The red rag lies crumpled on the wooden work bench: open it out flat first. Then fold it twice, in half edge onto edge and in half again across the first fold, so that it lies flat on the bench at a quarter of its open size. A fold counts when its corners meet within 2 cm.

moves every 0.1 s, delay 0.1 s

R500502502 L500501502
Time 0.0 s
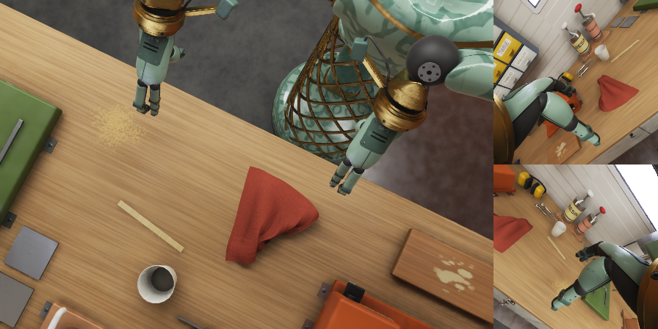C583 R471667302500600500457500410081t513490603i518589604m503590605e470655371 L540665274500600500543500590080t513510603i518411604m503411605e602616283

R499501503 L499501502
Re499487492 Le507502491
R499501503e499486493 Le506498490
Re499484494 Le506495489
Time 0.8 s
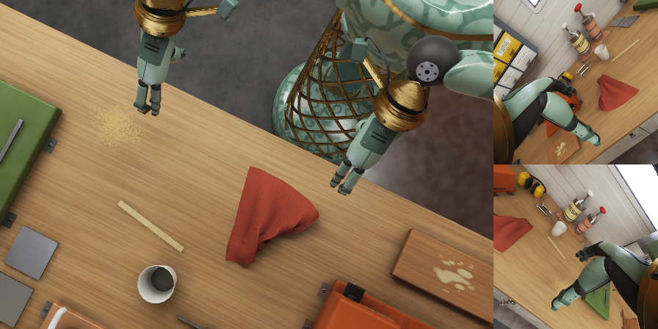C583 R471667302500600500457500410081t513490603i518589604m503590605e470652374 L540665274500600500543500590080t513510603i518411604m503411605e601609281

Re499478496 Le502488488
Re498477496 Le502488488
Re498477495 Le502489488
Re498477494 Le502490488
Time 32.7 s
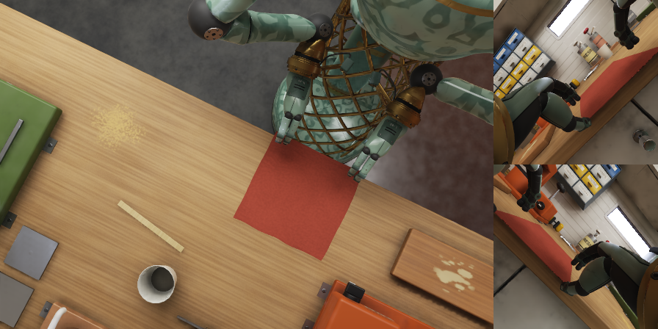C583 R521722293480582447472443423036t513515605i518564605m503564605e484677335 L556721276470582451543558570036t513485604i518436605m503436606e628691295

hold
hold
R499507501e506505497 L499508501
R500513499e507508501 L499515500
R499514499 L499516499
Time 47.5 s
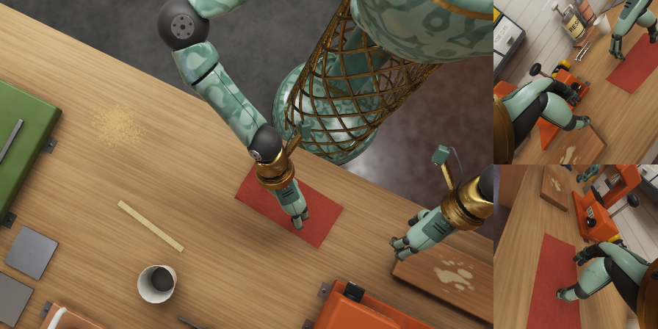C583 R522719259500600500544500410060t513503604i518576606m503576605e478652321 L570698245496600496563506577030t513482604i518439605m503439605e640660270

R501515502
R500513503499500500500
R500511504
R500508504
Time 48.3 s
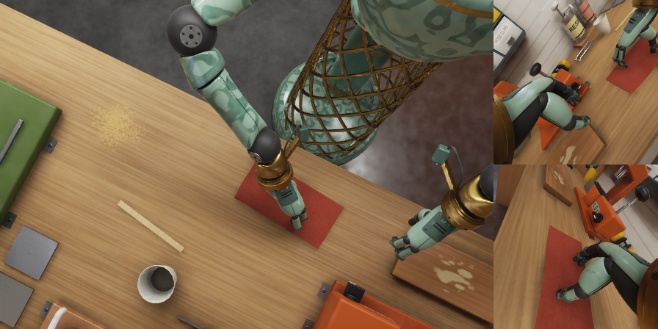C583 R523725258501600498544498410060t513503604i518576606m503576605e479656321 L570698245496600496563506577030t513482604i518439605m503439605e640660270

R500503504500505500500
R499503504500510500500t500500501
R498503504500515500500m501500501
R498504505500519500500t501501501e511517495
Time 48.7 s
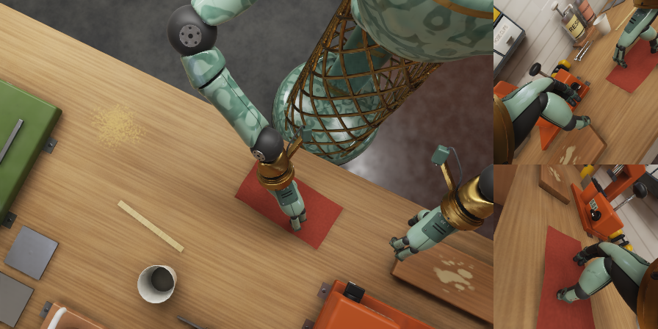C583 R522725258501600498535497406061t511503604i518576606m503576605e479659322 L570698245496600496563506577030t513482604i518439605m503439605e640660270

R498504505500520500500t502501500m500499500e513517494
R497504506500520500500t503502500i500499500e514515492
R498504506500520500500t503507500i500496500m499497499e515513490
R498504505500520500500t503511500i500492500m499495500e516513488
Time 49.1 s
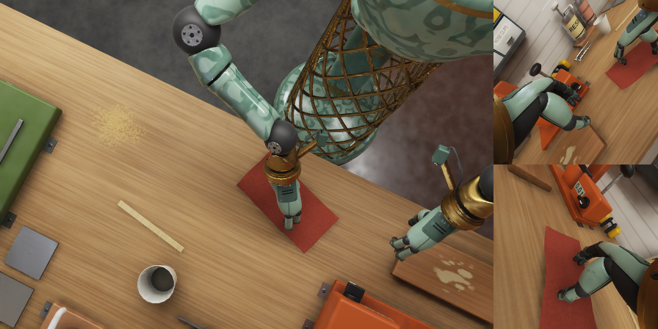C583 R522725258500600497507497400059t510504604i518575606m504576605e481665324 L570698245496600496563506577030t513482604i518439605m503439605e640660270

R498504505500520500500t503508500i500494500
R499503506500520500500t503506500
R499504506499520500500i500497500m500496500
R499504506499520500500
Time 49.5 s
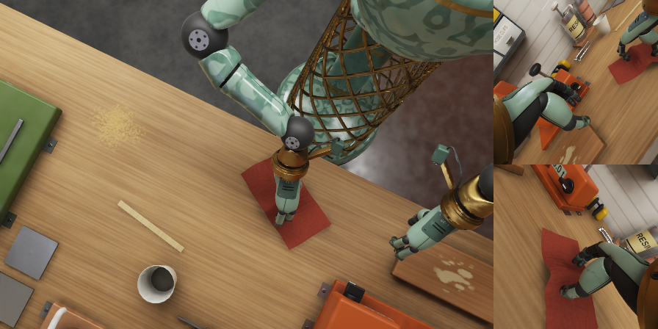C583 R521725260499600498477498403047t510511604i518569606m503571605e484668323 L570698245496600496563506577030t513482604i518439605m503439605e640660270

R499504507500520500500
R499504507500520500500m500497500e522511486
R499504508500520500500e523512486
R499504508500520500500e523510486
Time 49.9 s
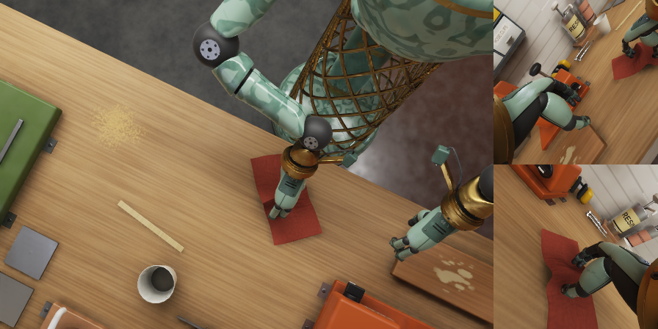C583 R521725261499600498449497414043t510513604i518567606m504568605e489672321 L570698245496600496563506577030t513482604i518439605m503439605e640660270

R500504509500520500500m500498500
R500504509500520500500
R500504509500519500500i500499499m500498500
R500503510500517501500i500499500
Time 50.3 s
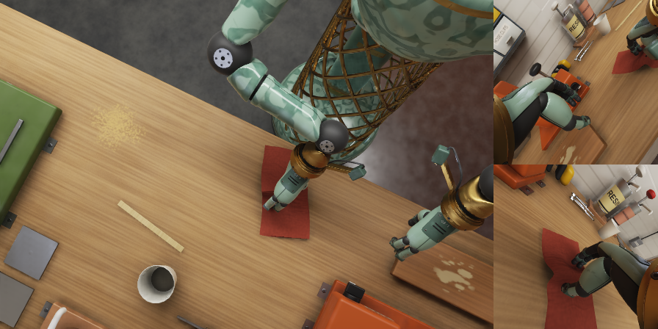C583 R521725263498600498426497432040t511514604i518567605m504567605e494675319 L570698245496600496563506577030t513482604i518439605m503439605e640660270

R500503509500514501500m500498500
R500504508500511500500
R500504506501506500500t501498500i500499500
R500503505501502500500
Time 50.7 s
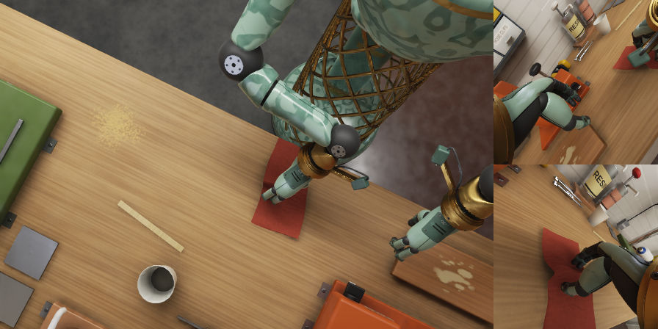C583 R521725265497600498415497448038t512516604i518566605m504566605e497676318 L570698245496600496563506577030t513482604i518439605m503439605e640660270

Rm500498500
Rt500498501
hold
R500503503500500500500t500497501i500501500m500500501
Rt500492501i500505501m500505501
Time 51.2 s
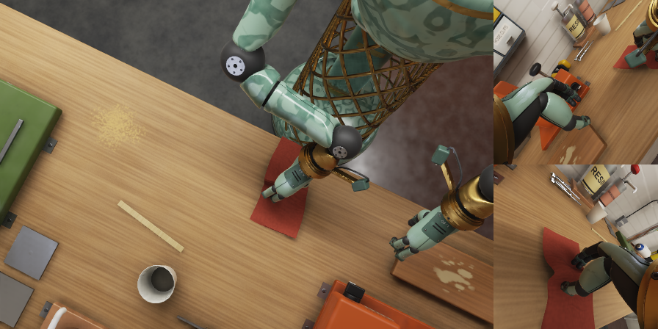C583 R521725265497600499414497448037t512516604i518566605m504565605e498676318 L570698245496600496563506577030t513482604i518439605m503439605e640660270

R499502503t500487500i500510500m500510500
R499502503t500486500i500510500m500511500 L498501503
R499502503t500487499m500510499
R499501503t501490500m500508500
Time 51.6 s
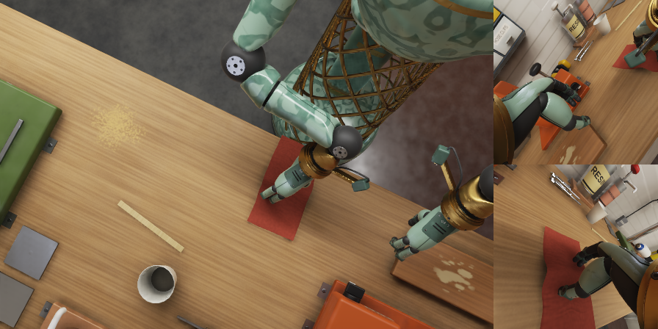C583 R521725265498600499414498448059t512504604i518576606m504575605e498676318 L570698245496600496563506577030t513482604i518439605m503439605e640660270

R499500503t501493500
R499499503t501495500
R500494504499499501500t501499500
R500484505499497501500t500507501i500498500m500497500e508496491
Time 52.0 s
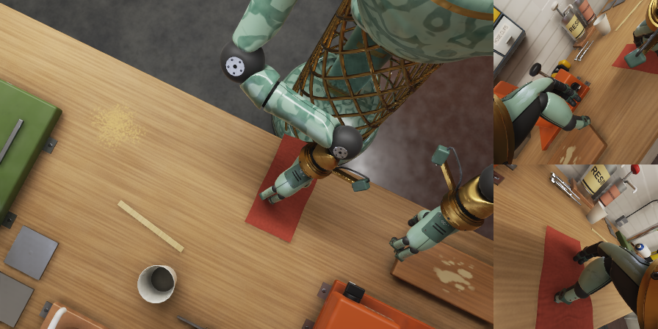C583 R521724265497600499415497448068t513498604i518577606m504580605e497676317 L570698244496600496563506577030t513482604i518439605m503439605e640660270

R501482509497493503500t500514501i500494500m500494500
R504488515494490506500t499503500i500501500m500497500
R506494520490487509500t500502500i500499500
R507500525488484511500t500495499i500504500
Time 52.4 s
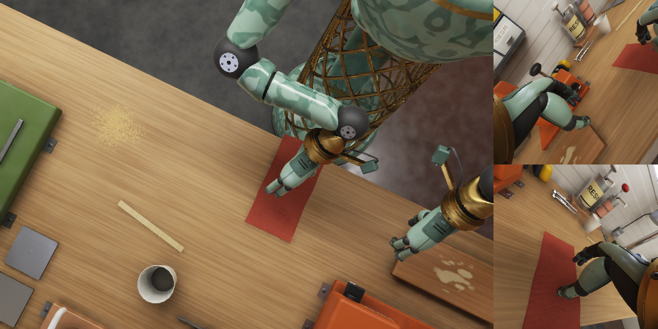C583 R523718270490599488424485437058t513505605i518575606m504576605e494676320 L570698245496600496563506577030t513482604i518439605m503439605e640660270

R509505528487482512500
R509506529486482512500
R509506528486482512500e506508503
R508506527487482512500e506511507
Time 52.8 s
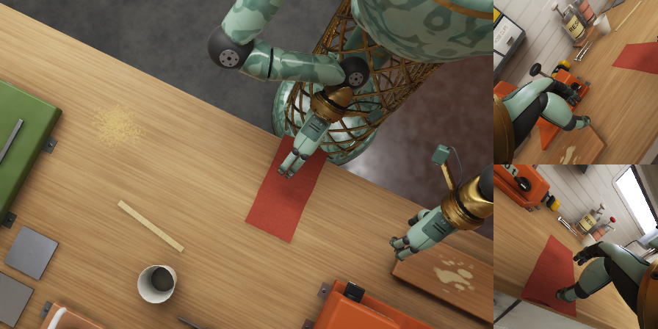C583 R527719281479591464448458425063t513502604i518577606m504577605e492678325 L570698245496600496563506577030t513482604i518439605m503439605e640660270

R507505525489484510500e506512510
R505504519491488507500e505510510
R503503512494493504500e505507505
hold
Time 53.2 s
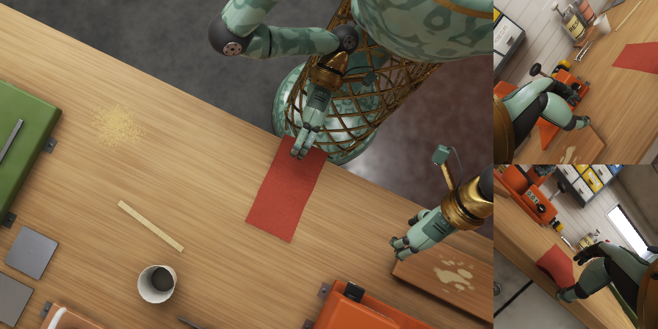C583 R530720289478582448468443424063t513502604i518577606m504577605e492682331 L570698245496600496563506577030t513482604i518439605m503439605e640660270

R499501502
hold
hold
R499505503t500509500i500493500m500492500
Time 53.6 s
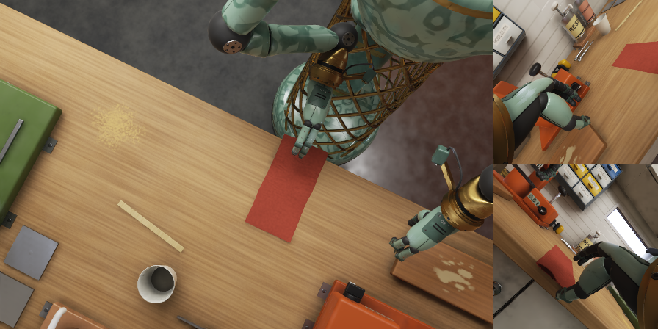C583 R530720289478582447468443424063t513502604i518577606m504577605e492682332 L570698244496600496563506577030t513482604i518439605m503439605e640660270

R499510503t500513500i500490500m500488500e509505499
R499512503500501500500i500490500m500488500e509507501
R499511503t500504500i500495500m500495500e510507500
R500510502t500503500i500495500m500497500e509506499
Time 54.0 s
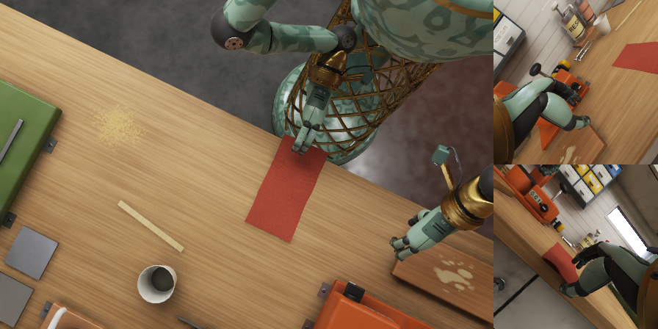C583 R530724289477582448467443425040t513513604i518567606m504565605e493685335 L570698245496600496563506577030t513482604i518439605m503439605e640660270

R499509501t500502500i500498500e509505499
R499508501500501500500t500501500i500497500e509505499
R499508502t500503500i500496500m500498500e509505498
R499507502t500501500i500499500m499500500e508503496
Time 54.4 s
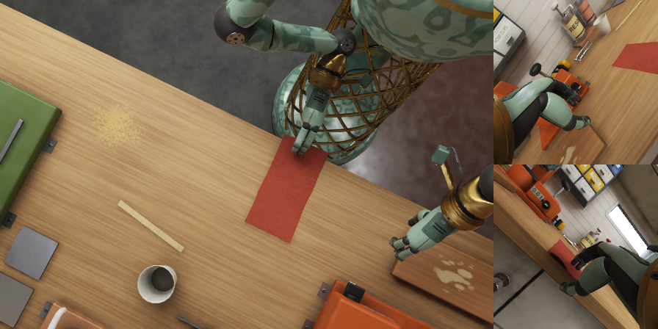C583 R530728289477582448467443425037t513515604i518564606m504564605e494686337 L570698245496600496563506577030t513482604i518439605m503439605e640660270

R498506501
Rm500501500
R499503501
R499503501i500500499
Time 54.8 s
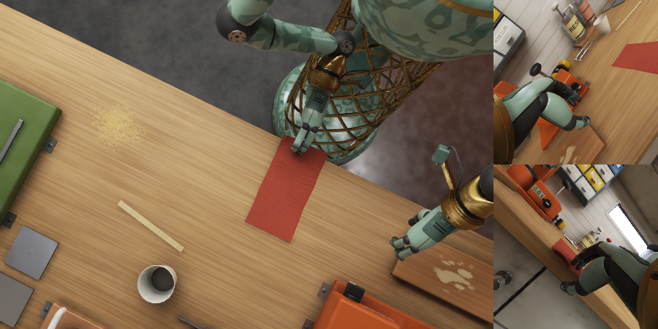C583 R530729289477582448467443425036t513516604i518564606m503565605e494686338 L570698245496600496563506577030t513482604i518439605m503439605e640660270

Ri500499499m500499500
hold
Rt500505500i500496500m500495500
hold
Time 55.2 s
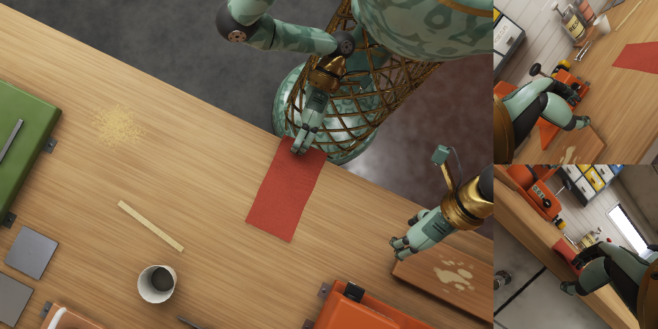C583 R530729289476582448467443425036t513516604i518564605m503564605e494686338 L570698245496600496563506577030t513482604i518439605m503439605e640660270

R499502501i500496500m500495500
Rt500504500i500495500m501500500
Rt500504500m500501500
Ri500495500m500501500
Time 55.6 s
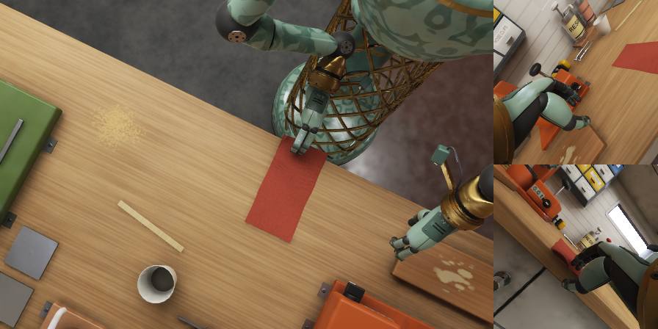C583 R529729289476582448467443425029t513522604i518563605m504563605e494686338 L570698245496600496563506577030t513482604i518439605m503439605e640660270

Rt500504500i500499500
hold
Rt499503500
Rt499504500i500499500
hold
Rt500504500
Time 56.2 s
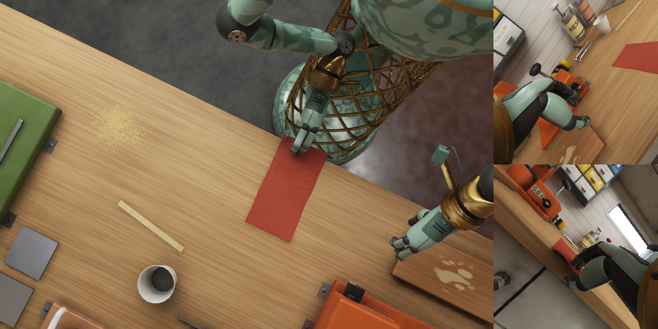C583 R530729289477582448467443425024t513527605i518563606m503564605e494686338 L570698245496600496563506577030t513482604i518439605m503439605e640660270

Rt500504500
Rt500504500
Rt500504500
Rt500504500
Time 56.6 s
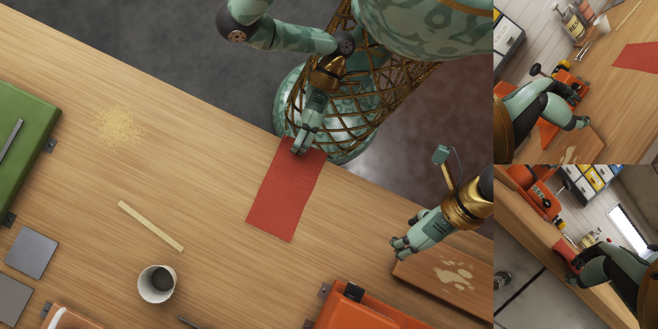C583 R530729289477582448467443425020t513531605i518564606m503564605e494686338 L570698245496600496563506577030t513482604i518439605m503439605e640660270

Rt500504500
Rt500504500
Rt500504500
Rt500505500
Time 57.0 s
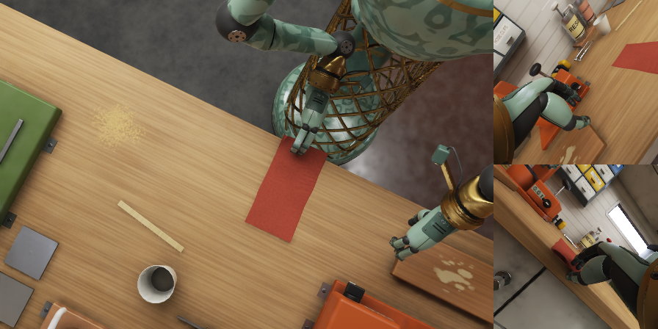C583 R530729289477582448467443425016t513536605i518564606m503564605e494686338 L570698245496600496563506577030t513482604i518439605m503439605e640660270

Ri500498500m500499500
Rt500505498i500495500m500497500
Rt501511496i500490498m500494499
Rt501514495i500487498m500493499
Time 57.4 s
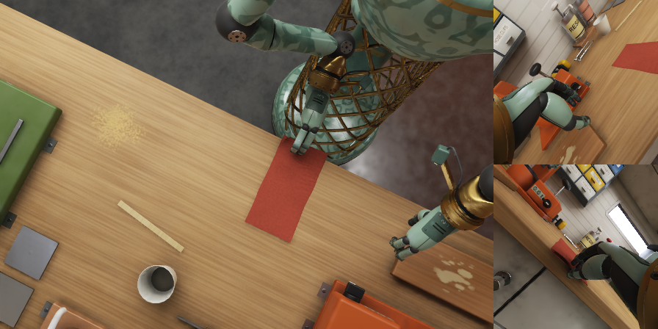C583 R530729289477582448467443425011t513540604i518563606m503564605e494686338 L570698245496600496563506577030t513482604i518439605m503439605e640660270

R499502502t501512495
Rt501509496
R499502502t500503499i500492499m500496499
R499501501
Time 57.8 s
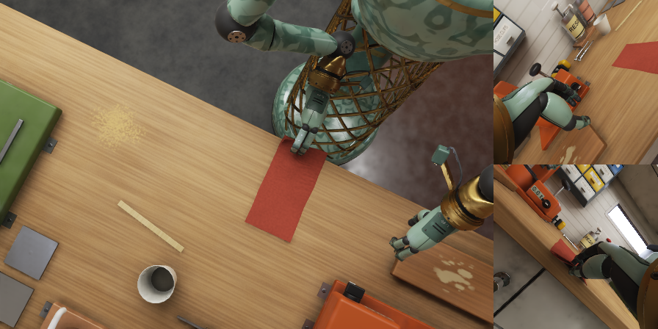C583 R529728289476582447467442425005t513545603i518562606m503562605e494686338 L570698245496600496563506577030t513482604i518439605m503439605e640660270

R499500501
R499500501
R498500501m500497500
R498499501t501505498i500493499
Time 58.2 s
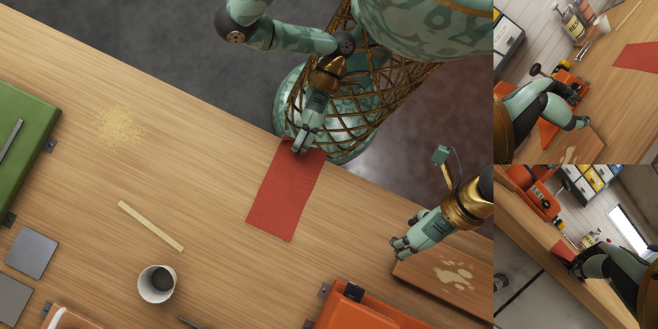C583 R529728288477582448466443425004t513544603i518560606m503560605e494686337 L570698245496600496563506577030t513482604i518439605m503439605e640660270

R499499501t501506498i500493499m500497500
R499499501t501507497i499492498m500496499
R499499501t501508497i499492498
R498499501t501509497i499491498m500496499
